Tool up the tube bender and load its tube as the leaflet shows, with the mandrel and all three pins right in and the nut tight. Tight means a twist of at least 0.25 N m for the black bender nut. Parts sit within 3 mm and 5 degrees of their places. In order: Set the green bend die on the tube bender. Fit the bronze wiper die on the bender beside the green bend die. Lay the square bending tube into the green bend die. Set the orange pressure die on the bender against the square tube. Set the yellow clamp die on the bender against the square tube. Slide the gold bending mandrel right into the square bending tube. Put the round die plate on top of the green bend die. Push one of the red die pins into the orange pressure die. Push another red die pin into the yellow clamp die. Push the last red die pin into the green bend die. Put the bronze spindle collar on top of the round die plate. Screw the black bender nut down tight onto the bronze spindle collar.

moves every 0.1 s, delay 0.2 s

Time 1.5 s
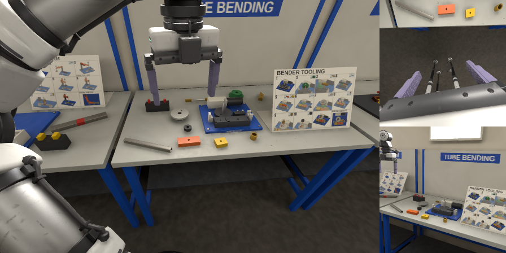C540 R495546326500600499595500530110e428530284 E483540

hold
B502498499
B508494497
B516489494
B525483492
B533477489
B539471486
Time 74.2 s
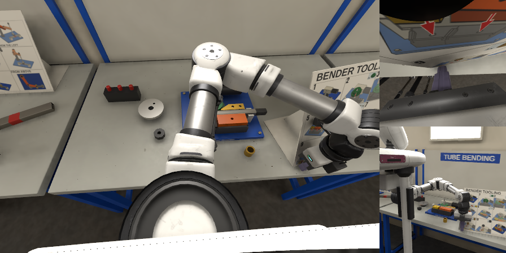C556 R587629295500600500597500525000e508565338 E496556

R490500528500507501500
R490500527501507501500
R491500525501507500500
R493500523500506500500
R496500514500504500500
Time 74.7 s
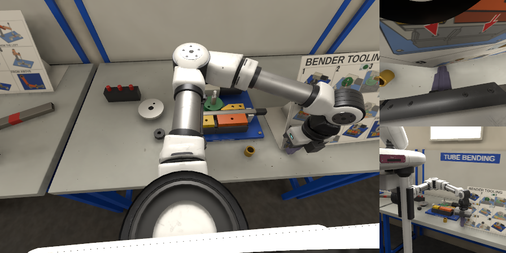C556 R582629310500600500599500511000e497565339 E496556

hold
hold
R498487501
R493473502500500500540
R480464506500499500540
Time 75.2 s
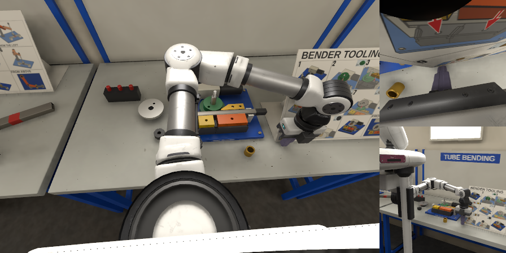C556 R580629316500600500600500505000e493566339 E496556

R466463510500499500540
R453471514500498500540e450491490
R445481517500497501540e442499487
R440490518499497501540
R439495518499497500540
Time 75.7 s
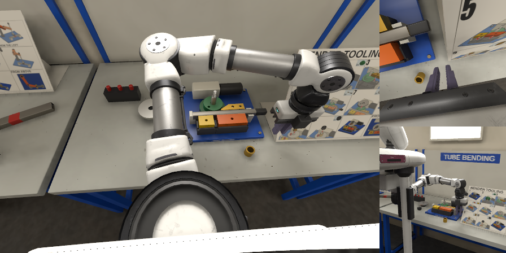C556 R567613320501600500600499507023e478559337 E496556

R439498518500497500540
R440498518500498501540
R439498517500498501529
R439498518500497501500
R439498518500497501500e455496456
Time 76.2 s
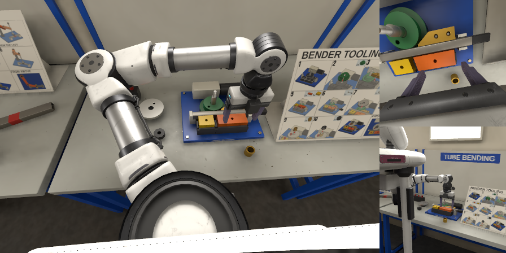C556 R535610329501600500599499511095e445562323 E496556

R440498518500498501500e461489454
R440497517500498501500
R440497517500497501500
R439498518500497501500e477494459
R440498518500497500500e481489460
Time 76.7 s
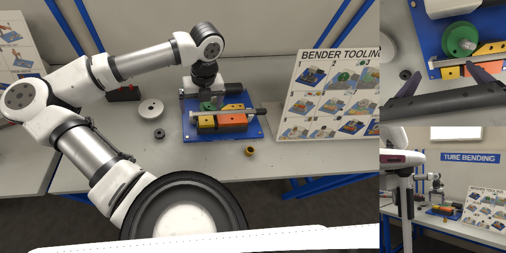C556 R503608339501600500599499516110e422562301 E496556

R440498517500497500500
R441500517500498501500
R447509515500498501500
R456518513500498501500
R472524509
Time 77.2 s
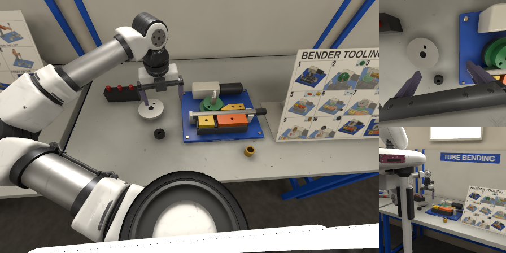C556 R472608348501600500598499520110e412562281 E496556

R486524504
R496516501
hold
hold
hold
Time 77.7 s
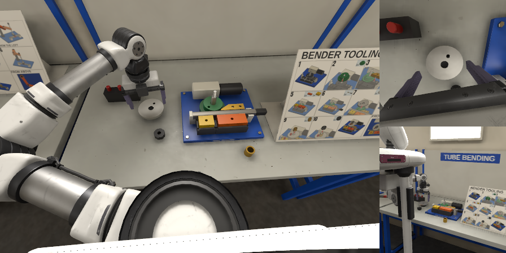C556 R458618352500600500598500522110e410568276 E496556

R502507501
R504514502
R504518502
R502516501
R500510500
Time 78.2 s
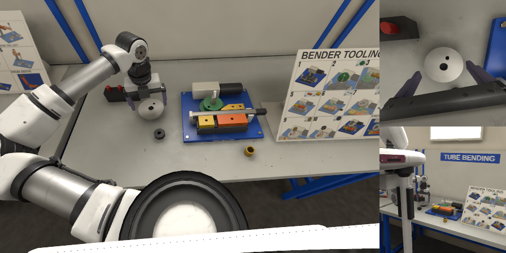C556 R459621352500600500598500522110e410570277 E496556

hold
hold
R500500500500499500476
hold
R500500500500500500500
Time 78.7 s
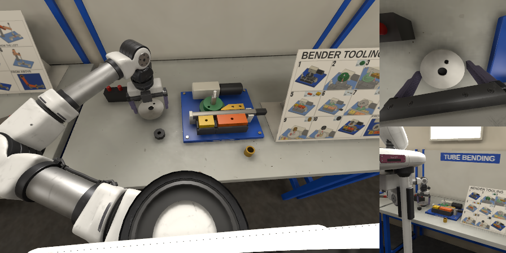C556 R460625352500600500598500522110e410572277 E496556

hold
hold
hold
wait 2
R500489500
R502478500500499500500
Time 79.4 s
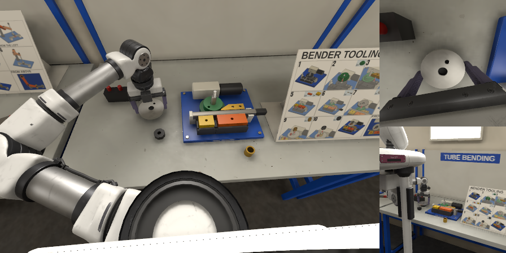C556 R460625352500600500597500523100e410572277 E496556

R509468500500495500500
R517465500500488500500
R522470500500475500500
R524478500501463500500
R526484500501457500500
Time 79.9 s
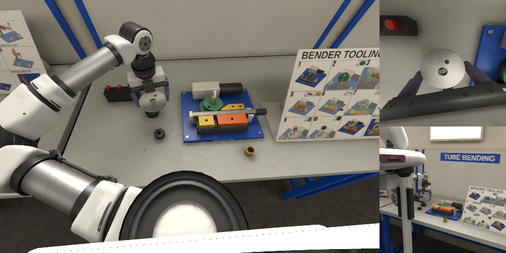C556 R464613352500600500594500535100e411566280 E496556

R529486500501455499500
R531487500501455499500
R532487499500455500500
R534487499500455500500
R533487499501455499500
